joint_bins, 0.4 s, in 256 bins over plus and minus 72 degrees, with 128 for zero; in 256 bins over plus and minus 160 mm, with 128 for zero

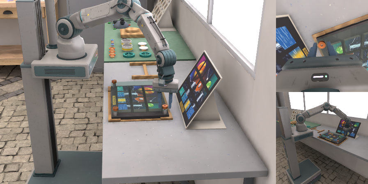R joints 22 64 -32 69 35 56 40, 561 -404 60, 0 0 -100, -99 14 0, 34. Torso joints 612. Base. Camera 507 -1942 822, -4 91 -41, 100 4 0

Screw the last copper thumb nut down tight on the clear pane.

137 124 146 128 109 124 52 79 128 128 128 128
